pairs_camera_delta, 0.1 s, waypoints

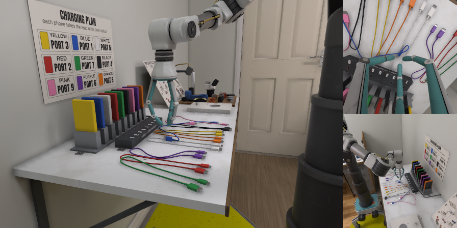R -18 27 763, 2 97 25, -40 24 -88, 24, tips 0 -25 200, 13 8 199, -13 7 200. Base. Camera 286, -2 -97 -25

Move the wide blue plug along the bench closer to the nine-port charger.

position x=-12 y=+30 z=+13 rotation rx=+0.4 ry=+5.3 rz=+1.4 grip=-1 thumb thumb_x=+0 thumb_y=+0 thumb_z=+0 index index_x=+1 index_y=-1 index_z=+0 middle middle_x=+0 middle_y=+0 middle_z=+0 | base forward=+0 left=+0 turn_left=+0.0
